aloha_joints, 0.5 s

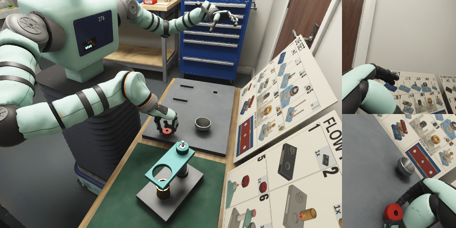R joints 56 58 -54 118 66 -79 72, 501 -144 32, 0 0 -100, 93 38 0, 15, tips 13 20 104, 12 58 105, 5 37 56. L joints 17 57 15 109 119 -49 30, 520 299 251, 25 -89 -39, -90 -7 -42, 81, tips 13 10 103, 18 -89 104, 3 -89 105. Torso joints 207. Camera 741 -554 492, -37 68 -63, 88 47 -1
[0.299, 0.998, 0.262, 1.903, 2.080, -0.847, 0.527, 1.00, 0.013, 0.010, 0.103, 0.018, -0.089, 0.104, 0.003, -0.089, 0.105, 0.984, 1.018, -0.934, 2.065, 1.150, -1.374, 1.259, 0.18, 0.013, 0.020, 0.104, 0.012, 0.058, 0.105, 0.005, 0.037, 0.056, 0.207]

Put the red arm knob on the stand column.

[0.299, 0.998, 0.262, 1.902, 2.080, -0.847, 0.527, 1.00, 0.013, 0.010, 0.103, 0.018, -0.089, 0.104, 0.003, -0.089, 0.105, 1.068, 1.115, -0.872, 2.018, 1.413, -1.274, 0.910, 0.00, 0.014, 0.031, 0.102, 0.014, 0.047, 0.102, 0.005, 0.038, 0.053, 0.207]
